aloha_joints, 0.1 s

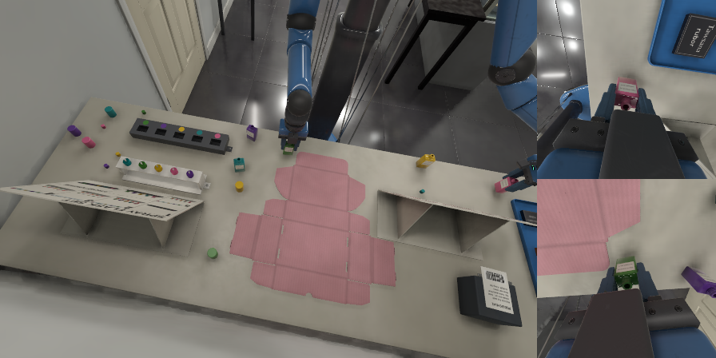R joints -8 -11 100 0 -89 2, 361 -176 60, 0 0 -100, 11 -99 0, 37. L joints 59 27 51 0 -79 29, 341 647 61, 0 0 -100, 100 -4 0, 37. Torso joints 845. Base. Camera 892 -200 827, -44 -3 -90, -19 98 6
[1.026, 0.480, 0.892, 0.000, -1.373, 0.502, 0.40, -0.140, -0.192, 1.747, 0.000, -1.559, 0.031, 0.40, 0.845, 0.000, 0.000, 0.000]

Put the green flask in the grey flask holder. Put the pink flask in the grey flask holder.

[1.026, 0.459, 0.995, 0.000, -1.458, 0.502, 0.30, -0.141, -0.198, 1.823, 0.000, -1.630, 0.033, 0.30, 0.845, 0.000, 0.000, 0.000]
